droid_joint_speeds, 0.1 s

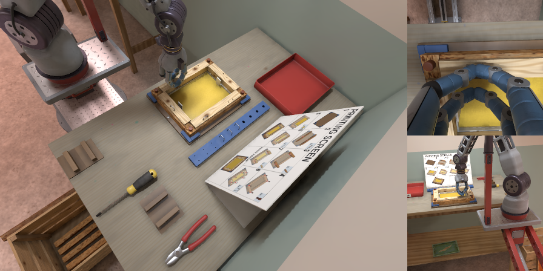R joints -41 21 126 1 33 -50, 607 282 896, -2 0 -100, 0 100 0, 0, tips 18 -3 145, 18 6 145, -18 3 146, -18 -6 146. Torso joints 380. Base. Camera 1035 -15 1505, -27 35 -90, 65 75 10

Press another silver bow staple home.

[0.00, -0.13, -0.03, 0.00, 0.15, 0.00, 1.00, 0.000, 0.000, 0.000, 0.000, 0.000, 0.000, 0.000, 0.000, 0.000, 0.000, 0.000, 0.000, 0.001, 0.000, 0.000, 0.00]
